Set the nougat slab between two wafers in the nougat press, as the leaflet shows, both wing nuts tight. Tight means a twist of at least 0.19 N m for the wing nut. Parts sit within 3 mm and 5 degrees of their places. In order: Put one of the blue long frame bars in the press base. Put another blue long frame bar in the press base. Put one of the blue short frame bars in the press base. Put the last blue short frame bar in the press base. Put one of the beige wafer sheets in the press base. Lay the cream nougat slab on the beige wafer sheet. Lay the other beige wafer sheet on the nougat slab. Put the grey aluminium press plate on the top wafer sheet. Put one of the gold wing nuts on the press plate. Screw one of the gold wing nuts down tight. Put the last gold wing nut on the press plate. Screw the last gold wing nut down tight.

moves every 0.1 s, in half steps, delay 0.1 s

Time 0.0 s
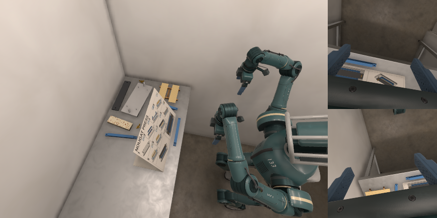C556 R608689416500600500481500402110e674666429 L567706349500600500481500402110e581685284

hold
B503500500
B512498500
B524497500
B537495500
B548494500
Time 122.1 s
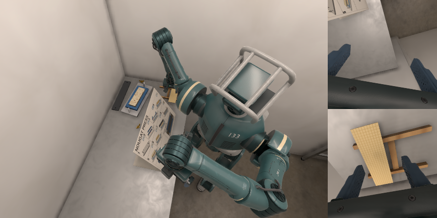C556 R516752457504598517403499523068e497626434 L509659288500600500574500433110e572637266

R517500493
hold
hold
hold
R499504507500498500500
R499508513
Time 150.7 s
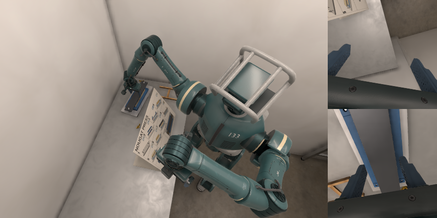C556 R448748447505599515405500531056e485631429 L509659288500600500574500433110e572637266

R494492465494474500500
R493490459493470502500
R492490455493468502500
R490492454493468502500
R493494454494468500500
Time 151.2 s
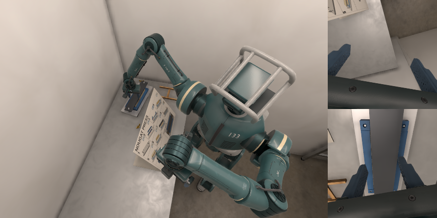C556 R446746435500600510400500502056e488629429 L509659288500600500574500433110e572637266

R493498456494466500500
R493500456494466500500
R493500454494466500500
R494500455494466498500
R499502453494468498500
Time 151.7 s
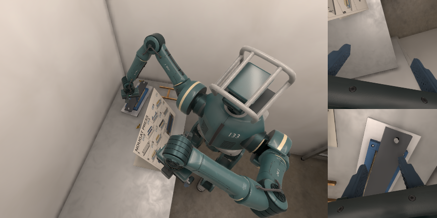C556 R445745425498600505403500475056e488629430 L509659288500600500574500433110e572637266

R500504455494468498500
R506502454496466499500
R509500454496466499500
R511500451497466497500
R514502448497468497500e491500489
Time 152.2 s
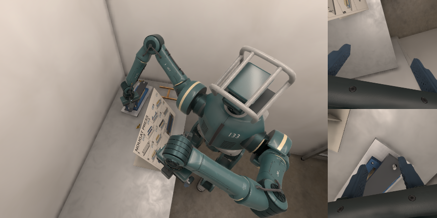C556 R447746413499600501415500447056e488631431 L509659288500600500574500433110e572637266

R515506449497466497500
R513510450497466500500
R515522447499466499500
R519532445500468500500
R521538449500472500500
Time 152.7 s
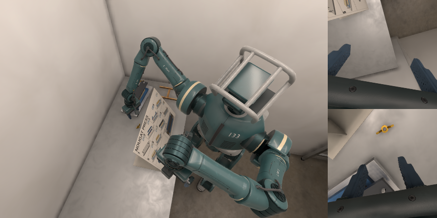C556 R451750399500600500435500424056e482633426 L509659288500600500574500433110e572637266

R521540455500476500500
R516534466499484501500
R511524478497490500500
R508512488499494499500e489504488
hold
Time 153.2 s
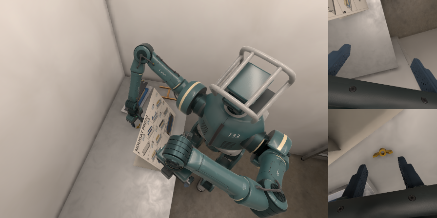C556 R455757391500600499446500416056e475636421 L509659288500600500574500433110e572637266

hold
hold
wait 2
R500504500500500500496
R501510499
R501518499501500501500
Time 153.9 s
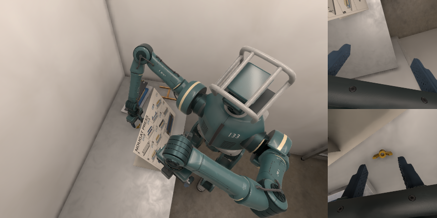C556 R455758391500600499447500415052e475637420 L509659288500600500574500433110e572637266

R501524499
R500524497
R501524499
R501522499
R500520500
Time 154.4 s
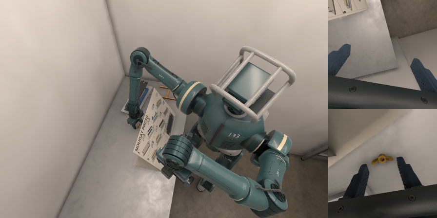C556 R455764391500600500447500415052e471641417 L509659288500600500574500433110e572637266

R499516499
R499512499
R499506499
hold
hold
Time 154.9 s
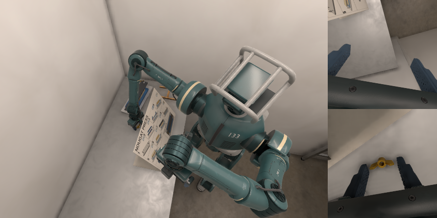C556 R455767391500600500447500415052e469643416 L509659288500600500574500433110e572637266

hold
R501500499500500500496
R504502498
hold
R501500499
hold
R500500500500500500493
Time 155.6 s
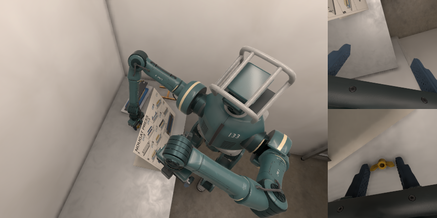C556 R456767390500600500447500415048e469643416 L509659288500600500574500433110e572637266

R500500500
R500500500500500500493
hold
hold
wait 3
R500488500
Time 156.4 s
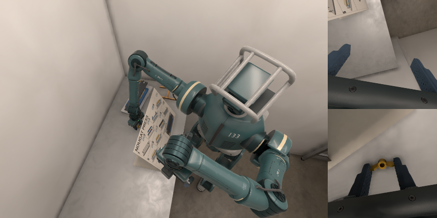C556 R456767390500600500447500415041e469643416 L509659288500600500574500433110e572637266

R499474501
R497458503
R495448503
R492444512500496500500
R489446522500490500500
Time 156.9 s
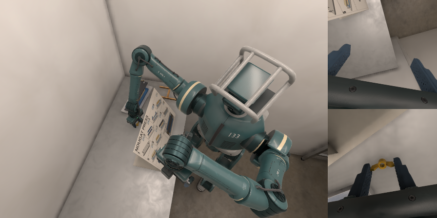C556 R455756391499600500448500415041e476636421 L509659288500600500574500433110e572637266

R482450532500484500500
R474456541500478500500
R472472547500474500500
R472486550501472499500
R470494551501470499500
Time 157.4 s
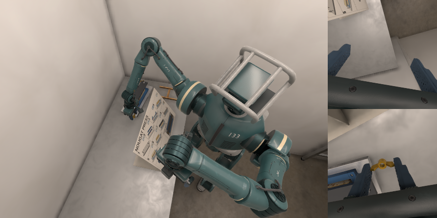C556 R448747402500600499465499406041e485634432 L509659288500600500574500433110e572637266

R468498552500468500500
R470502551500468500500
R470504551500470500500
R473504546501474501500
R475502537501478501500
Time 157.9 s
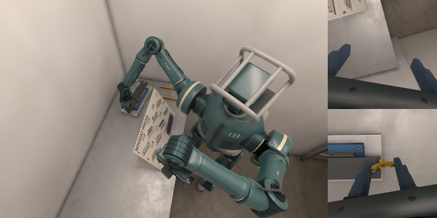C556 R440747416500600499493499400041e488640440 L509659288500600500574500433110e572637266

R483500528500484500500
R490500518500488500500
R495500509
R497500503
hold
